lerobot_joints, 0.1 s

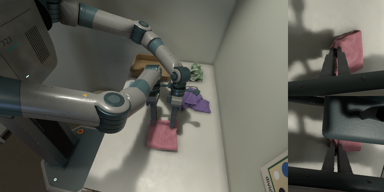R joints 73 -7 -103 71 -113 98 -97, 581 59 52, 12 -41 -90, -2 -91 41, 8. L joints 65 26 -82 77 85 -64 -134, 674 60 54, 0 -41 -91, 0 -91 41, 8. Torso joints 779. Base. Camera 633 -417 772, -14 66 -74, 98 20 -1
{"right_j1.pos": 73.1, "right_j2.pos": -7.4, "right_j3.pos": -103.2, "right_j4.pos": 71.5, "right_j5.pos": -113.4, "right_j6.pos": 97.8, "right_j7.pos": -96.9, "right_grip.pos": 6, "left_j1.pos": 65.1, "left_j2.pos": 26.2, "left_j3.pos": -81.5, "left_j4.pos": 76.8, "left_j5.pos": 85.5, "left_j6.pos": -64.1, "left_j7.pos": -134.3, "left_grip.pos": 6, "t1.pos": 779.2, "forward.pos": 0.0, "left.pos": 0.0, "turn_left.pos": 0.0}

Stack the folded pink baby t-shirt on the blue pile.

{"right_j1.pos": 74.7, "right_j2.pos": -3.8, "right_j3.pos": -101.0, "right_j4.pos": 77.3, "right_j5.pos": -112.3, "right_j6.pos": 97.1, "right_j7.pos": -95.5, "right_grip.pos": 6, "left_j1.pos": 67.9, "left_j2.pos": 25.3, "left_j3.pos": -82.7, "left_j4.pos": 78.7, "left_j5.pos": 83.5, "left_j6.pos": -67.4, "left_j7.pos": -129.8, "left_grip.pos": 4, "t1.pos": 779.3, "forward.pos": 0.0, "left.pos": 0.3, "turn_left.pos": 0.0}
